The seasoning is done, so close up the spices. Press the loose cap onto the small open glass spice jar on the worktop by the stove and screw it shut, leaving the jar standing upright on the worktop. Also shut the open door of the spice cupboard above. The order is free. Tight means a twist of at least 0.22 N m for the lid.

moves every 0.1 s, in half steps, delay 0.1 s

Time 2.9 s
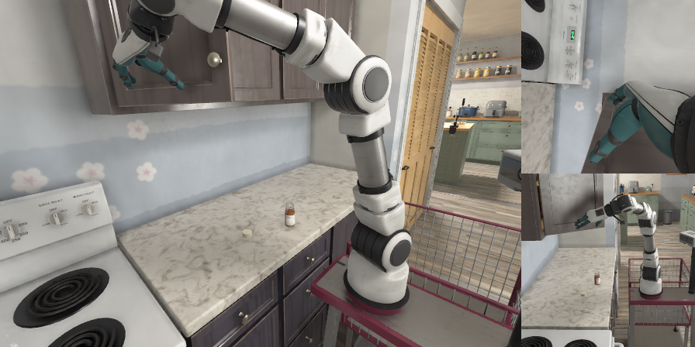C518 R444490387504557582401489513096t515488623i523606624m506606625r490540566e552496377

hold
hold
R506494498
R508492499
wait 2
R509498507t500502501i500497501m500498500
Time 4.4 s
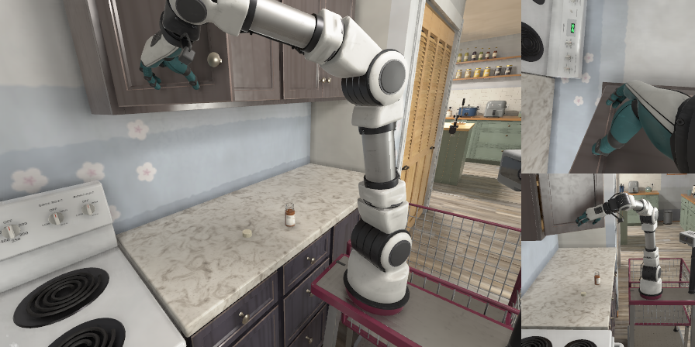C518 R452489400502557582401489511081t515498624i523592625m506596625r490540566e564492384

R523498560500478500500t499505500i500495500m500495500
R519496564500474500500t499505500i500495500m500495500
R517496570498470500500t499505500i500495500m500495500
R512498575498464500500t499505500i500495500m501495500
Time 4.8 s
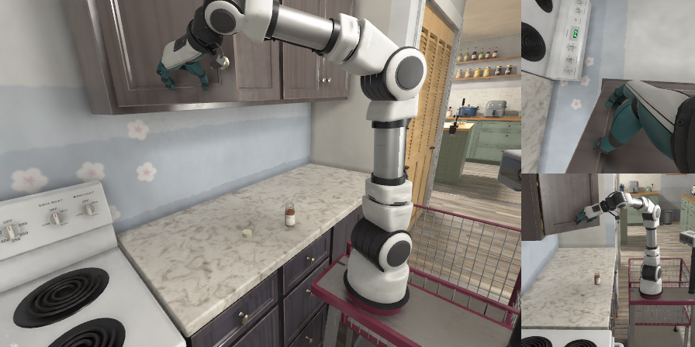C518 R456489414488557581401489493067t516505624i524585625m506589625r490540566e581491392

R510496581500460500500t499505500i500495500m501495500
R505496585500458500500t500504500i500495500m500495500
R499496584498458500500t500504500i500495500m500495500
R492496580498458502500t500504500i500495500m500495500
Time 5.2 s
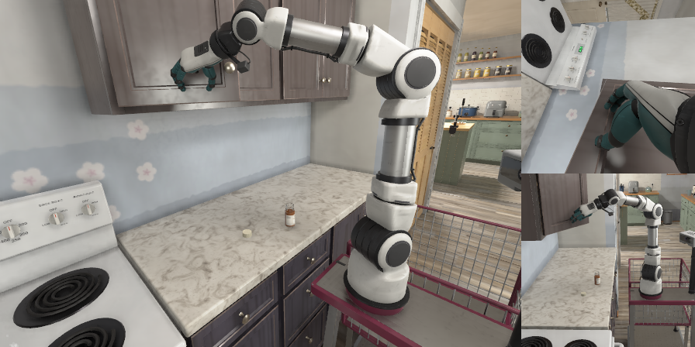C518 R455489432465558574407490464055t515511624i524579625m506582625r490540566e588491397

R484496575500460502500t500504500i500495500m500495500
R481496569500464502500t500504500i500495500m500495500
R479500559500468500500t499504500i500495500m500495500
R483498543500476500500t500504500i500495500m500495500
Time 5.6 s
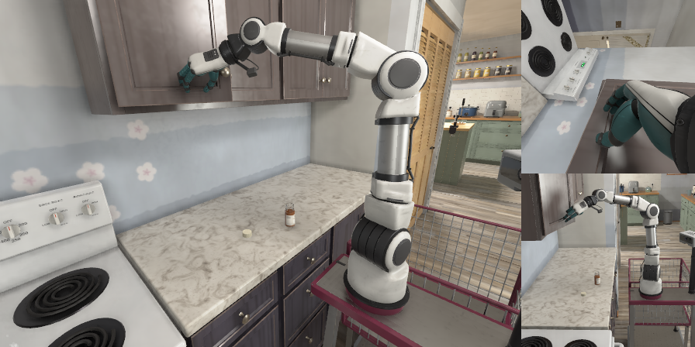C518 R451490447446558561421489440044t515515624i524573625m506576625r490540566e581492401

R488498531500482500500t500504500i500495500m500495500
R492492525500484502500t500505500i500495500m500495500
R492490521502486504500t500505500i500495500m500495500
R495494518502490502500t500505500i500495500m500495500
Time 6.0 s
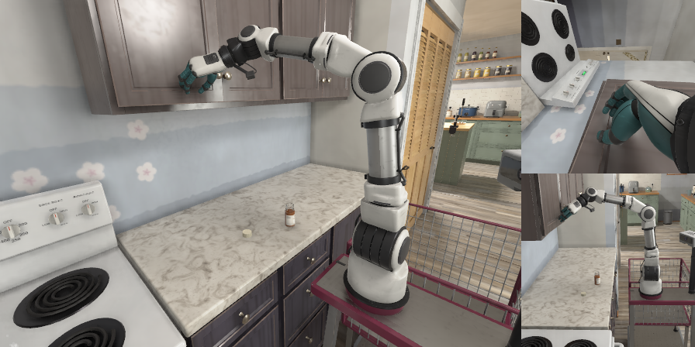C518 R447489453438558553430489430033t515520624i524566625m506570625r490540566e565492390

R501498510t500505500i500495500m500495500
R502498502t500505500i500495500m500495500
Rt500505500i500494500m500495500
Rt500505500m500495500
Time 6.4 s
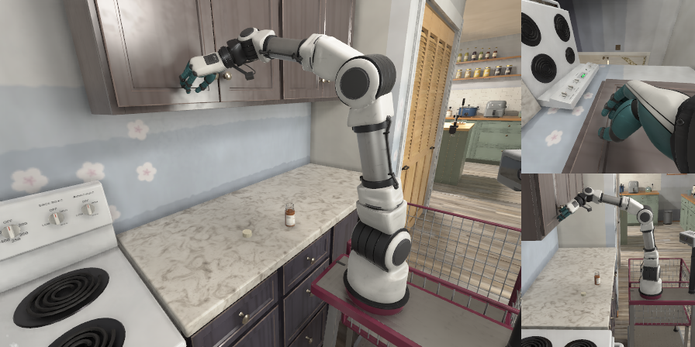C518 R446489455436557551432489427020t515526625i524560626m506563625r490540566e561493390

Rt500505500m500495500
Rt500505500m500495500
R510500495498498500500t499505500m500497500
R517506489498498498500t499505500
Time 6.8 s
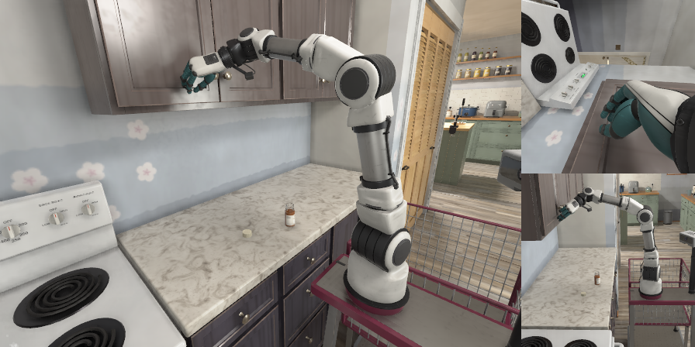C518 R446489455436557551432489427009t516532625i524556626m506557625r490540566e562493390

R528518478498496496500t500505499i499498499m500497499
R537532467499494492500t500503500i500499500m500499500
R547546464497490488500t500501500i500501500m500501500
R551556464497486486500t500496500i500505500m500505500
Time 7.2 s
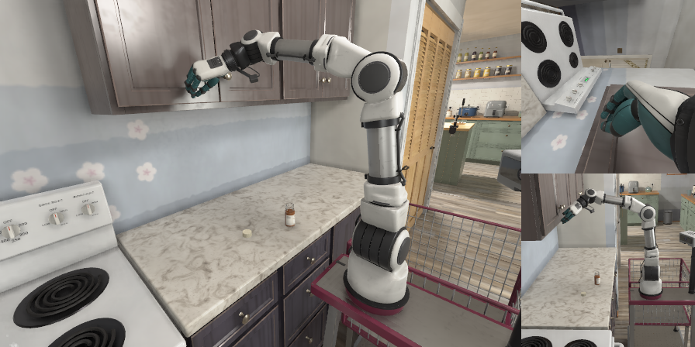C518 R450494450437560549434491425003t515537624i523555625m506555625r490540566e576491398

R550570476497484482500t500484500i500516500m500517500
R547584494494480477500t500473500i500527500m500522500
R537596509492478473500t500467500i500530501m500532500e489502509
R534604521494476471500i500523500m500524500
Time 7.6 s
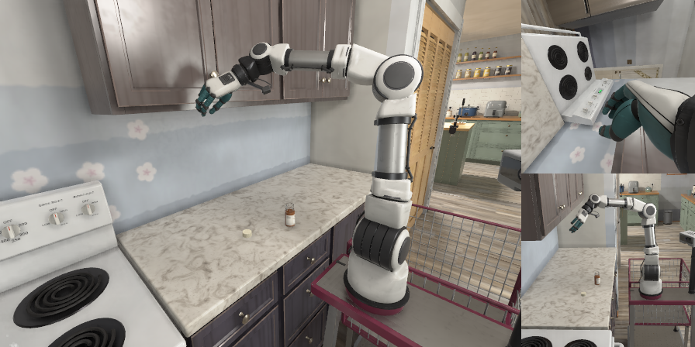C518 R461513445441571538444497417044t515517625i524577626m506575625r490540566e588493410

R532606525494474471500
R532604527494474471500
R532602525494476471500
R534608527492474469500
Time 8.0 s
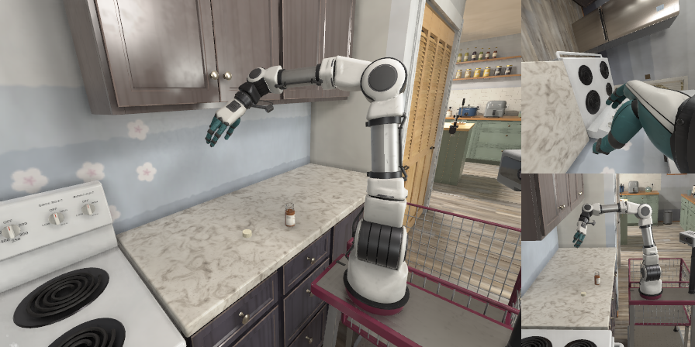C518 R466534450449582526459503409080t515500624i524594626m506594625r490540566e583494415

R532608527493472467500
R530608526493472465500e466542598
R530608524493470463500e455546589
R532610523493468463500e449552588
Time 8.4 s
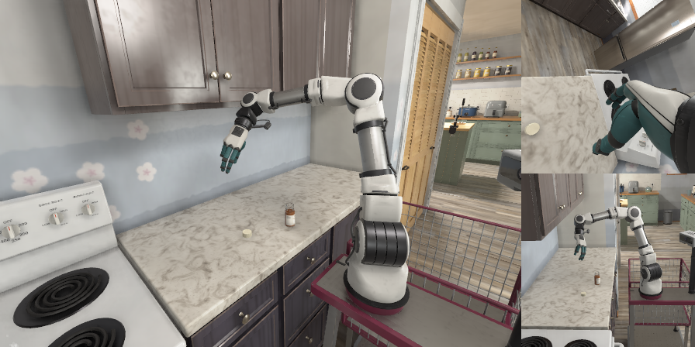C518 R474562455469595511483506402080t515499624i524594626m506594625r490540566e577504442

R530608522493470465500e449556582
R526606520495472467500e446558572
R523602516496478474500e451554560
R517596511496484480500e460548549
